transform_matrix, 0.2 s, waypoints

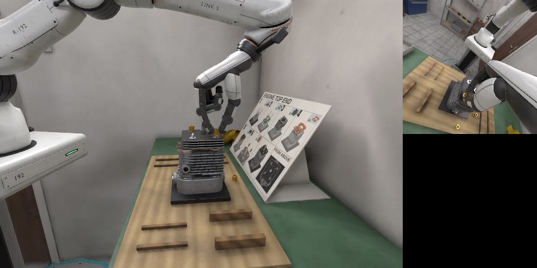R 625 123 1009, 1 -1 -100, -99 -16 0, 0, tips 20 51 176, 24 81 177, 9 62 92, -14 59 81, -31 59 73. Base. Camera 686 -410 1144, -18 94 -28, 98 18 -1
matrix: 0.158 -0.987 0.007 0.625 -0.987 -0.158 -0.015 0.123 0.015 -0.004 -1.000 1.009; gripper: 0.000; thumb: 0.020 0.051 0.176; index: 0.024 0.081 0.177; middle: 0.009 0.062 0.092; ring: -0.014 0.059 0.081; little: -0.031 0.059 0.073
base: 0.000 0.000 0.000

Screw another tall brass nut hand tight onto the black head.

matrix: -0.181 -0.984 0.005 0.626 -0.984 0.181 0.002 0.123 -0.003 -0.004 -1.000 1.009; thumb: 0.023 0.065 0.172; index: 0.025 0.070 0.174; middle: 0.009 0.063 0.089; ring: -0.015 0.060 0.080; little: -0.030 0.059 0.072
